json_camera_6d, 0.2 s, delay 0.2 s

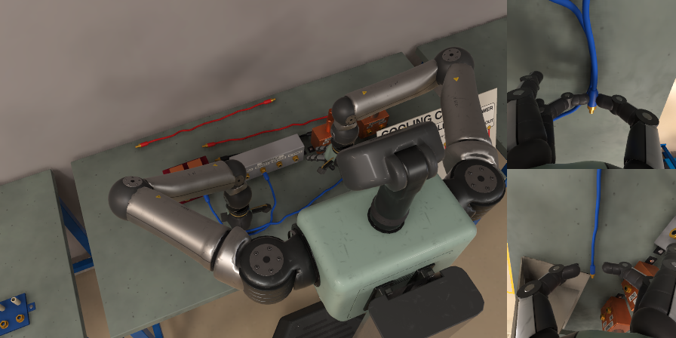R 270 13 1504, 8 51 86, -73 -56 40, 30, tips 0 -25 129, 23 103 129, 0 22 130, -23 103 129. L -41 197 1468, 1 55 84, 18 82 -54, 8, tips 0 15 129, 23 -78 145, 0 -11 131, -23 -84 143. Base. Camera 1372, -4 -54 -84
{"right": {"position": [0.270, 0.013, 1.504], "rotation": [-0.683, 0.653, -0.328, -0.727, -0.561, 0.397], "gripper": 0.030, "thumb": [0.000, -0.025, 0.129], "index": [0.023, 0.103, 0.129], "middle": [0.000, 0.022, 0.130], "ring": [-0.023, 0.103, 0.129]}, "left": {"position": [-0.041, 0.197, 1.468], "rotation": [0.983, -0.155, 0.093, 0.181, 0.823, -0.539], "gripper": 0.008, "thumb": [0.000, 0.015, 0.129], "index": [0.023, -0.078, 0.145], "middle": [0.000, -0.011, 0.131], "ring": [-0.023, -0.084, 0.143]}, "base": [0.000, 0.000, 0.000]}

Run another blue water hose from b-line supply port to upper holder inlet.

{"right": {"position": [0.271, 0.013, 1.504], "rotation": [-0.681, 0.654, -0.329, -0.728, -0.559, 0.396], "gripper": 0.029, "thumb": [0.000, -0.025, 0.129], "index": [0.023, 0.103, 0.128], "middle": [0.000, 0.023, 0.130], "ring": [-0.023, 0.103, 0.128]}, "left": {"position": [-0.070, 0.211, 1.458], "rotation": [0.977, -0.182, 0.108, 0.211, 0.817, -0.537], "gripper": 0.000, "thumb": [0.000, 0.008, 0.125], "index": [0.023, -0.078, 0.145], "middle": [0.000, 0.001, 0.124], "ring": [-0.023, -0.079, 0.145]}, "base": [0.000, 0.000, 0.000]}
